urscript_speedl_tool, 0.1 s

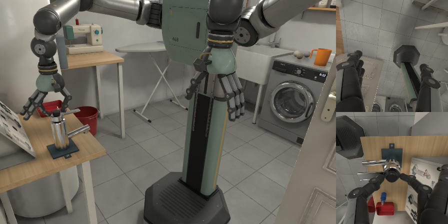R -403 397 781, 0 100 0, -74 0 -67, 34, tips 0 -27 144, 23 103 129, 0 25 146, -23 102 129. L 126 241 556, 0 100 0, -73 0 69, 126, tips 0 76 145, 23 -74 147, 0 -74 147, -23 -74 147. Base. Camera 573, 2 44 90, 100 -5 0

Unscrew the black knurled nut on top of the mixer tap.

speedl(in_tool([0.000, 0.000, 0.000, 0.00, 0.00, 0.00]), a=5) # right
rq_move(213) # right
set_thumb([0.000, 0.040, 0.000]) # right
set_index([0.000, 0.000, 0.000]) # right
set_middle([0.000, -0.041, 0.000]) # right
set_ring([0.000, 0.000, 0.000]) # right
speedl(in_tool([0.000, 0.000, 0.000, 0.00, 0.00, 0.00]), a=5) # left
rq_move(0) # left
set_thumb([0.000, 0.000, 0.000]) # left
set_index([0.000, 0.000, 0.000]) # left
set_middle([0.000, 0.000, 0.000]) # left
set_ring([0.000, 0.000, 0.000]) # left
set_base([0.000, 0.000, 0.00])
